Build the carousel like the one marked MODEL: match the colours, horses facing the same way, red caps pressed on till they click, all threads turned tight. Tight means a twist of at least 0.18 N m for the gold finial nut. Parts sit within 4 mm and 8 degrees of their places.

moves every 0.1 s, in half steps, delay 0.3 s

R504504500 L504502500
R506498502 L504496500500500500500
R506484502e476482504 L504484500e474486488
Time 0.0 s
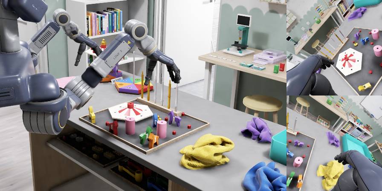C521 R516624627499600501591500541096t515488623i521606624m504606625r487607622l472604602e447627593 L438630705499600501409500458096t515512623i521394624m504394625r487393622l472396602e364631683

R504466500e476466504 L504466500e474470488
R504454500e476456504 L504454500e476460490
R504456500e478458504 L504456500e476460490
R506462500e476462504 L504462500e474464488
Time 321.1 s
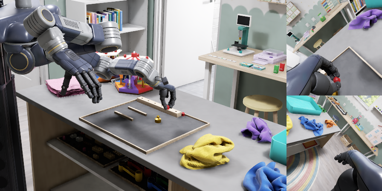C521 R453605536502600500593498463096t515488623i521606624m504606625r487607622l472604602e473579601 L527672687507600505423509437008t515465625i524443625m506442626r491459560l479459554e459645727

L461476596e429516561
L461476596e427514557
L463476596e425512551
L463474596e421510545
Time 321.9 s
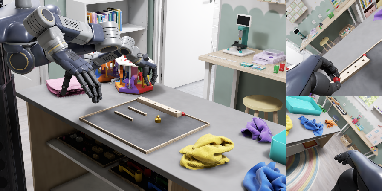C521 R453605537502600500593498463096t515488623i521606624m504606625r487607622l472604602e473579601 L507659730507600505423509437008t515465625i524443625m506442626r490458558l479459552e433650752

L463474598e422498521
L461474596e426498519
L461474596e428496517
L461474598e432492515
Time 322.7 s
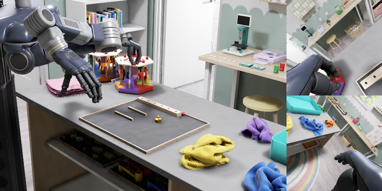C521 R453605537502600500593498463096t515488623i521606624m504606625r487607622l472604602e473580601 L487647774507600505423509437008t515465625i524443625m506442626r490458558l479459552e408648764

L461484596e452488505
L463492592500498500500e470500496
L467500580e480508492
L475504560e486512492
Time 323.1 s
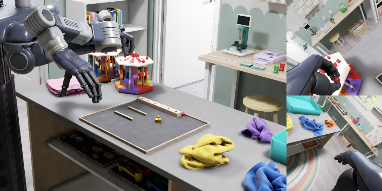C521 R453605537502600500593498463096t515488623i521606624m504606625r487607622l472604602e473580601 L477641796507600505423508437008t515465625i524443625m506442626r490458558l479459552e400643768

L486504538e488510492
L496504516
hold
hold
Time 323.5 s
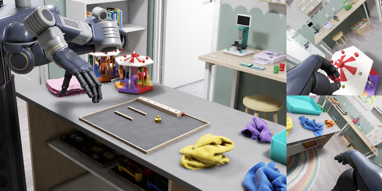C521 R453605537502600500593498463096t515488623i521606624m504606625r487607622l472604602e473580601 L469640813507600505423508437008t515465625i524443625m506442626r490458558l479459552e400643768

L504502498
hold
L504506500
L504518500
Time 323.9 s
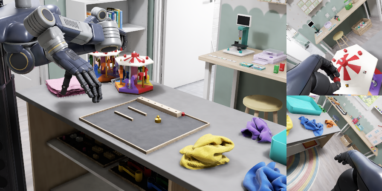C521 R453605537502600500593498463096t515488623i521606624m504606625r487607622l472604602e473579601 L468640815507600505423508436008t515465625i524443625m506442626r490458558l479459552e400643767

L504532500e486528476
L504538500e494536468
L504542500e488532470
L504544500
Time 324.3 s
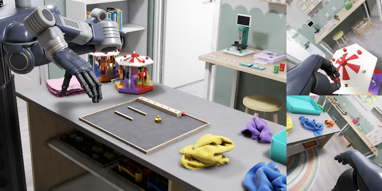C521 R453605537502600500593498463096t515488623i521606624m504606625r487607622l472604602e473579601 L469642815507600505423508436008t515465625i524443625m506442626r490458558l479459552e400644767

L502542500
L502532498
L502518500
L504508500
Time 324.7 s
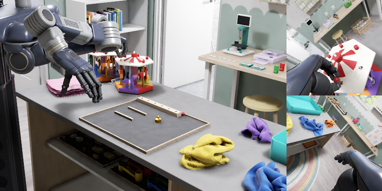C521 R453605537502600500593498463096t515488623i521606624m504606625r487607622l472604602e473579601 L469651815507600505423508436008t515465625i524443625m506442626r490458558l479459552e401650761

Lt500492498i499504499
hold
hold
L502504500498498500500t500496499i499502499m500503499
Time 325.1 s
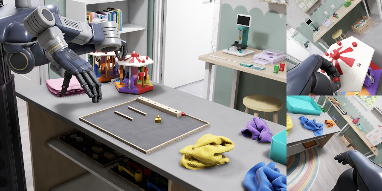C521 R453605537502600500593498463096t515488623i521606624m504606625r487607622l472604602e473579601 L469654815507600505423509436008t515465625i524442625m506442626r490458558l479459552e401653759

L502504500500494500500t500499500i500499500m500499500
L504504500t500501500i500498500m500498500
L504502500t500502500i500497500m500497500
L502486500500504500500t500504500i500496500m500496500
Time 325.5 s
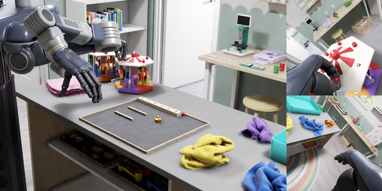C521 R453605537502600500593498463096t515488623i521606624m504606625r487607622l472604602e473579601 L468654815507600505424508435008t515466625i523443625m506442626r490458558l479459552e401653759

L502472500500506500500t500497499i500503500m501502499r500502508l500502508
Lt500492498i500502500m500505498l500502507
Lt501488497i499504499m500507498r500501504l500500503
Lt500499500i500501500m500501500r500500502l500500502
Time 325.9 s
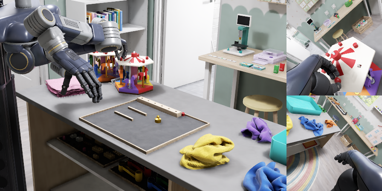C521 R453605537502600500593498463096t515488623i521606624m504606625r487607622l472604602e473579601 L468652815507600505424509436015t515468625i524439625m506438626r490458558l479459552e401652759

Lt500498500i500502500m500501500r500499500l501500500
Lt499503502m500500501r500500502l501500502
Lt500499500i500500499m500502500r500500501
Lt500501500i500499500m500499500l500500501
L502506500t500501500i500500501m501500500
